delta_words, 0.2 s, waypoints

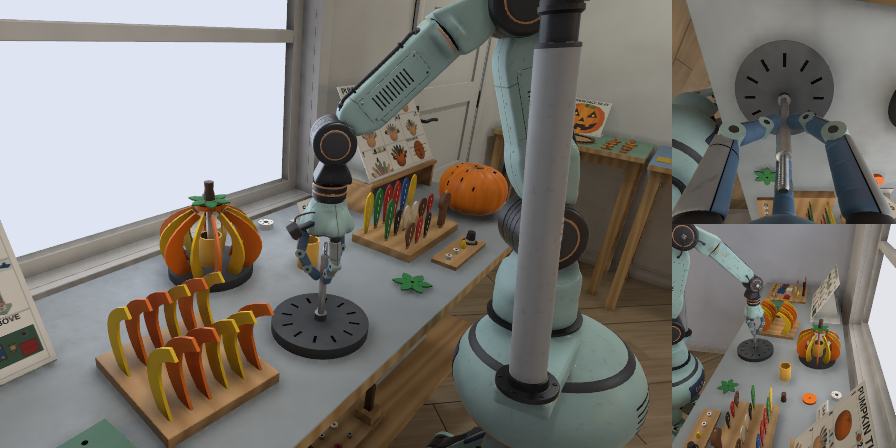R 11 442 785, 0 100 -1, -40 1 92, 9, tips 0 -12 146, 11 6 146, -11 6 147. Base. Camera 564, 3 40 92, 100 -8 0

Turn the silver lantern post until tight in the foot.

R right 0 cw 28 close 9t500511494i487496493m512490492 B500500500
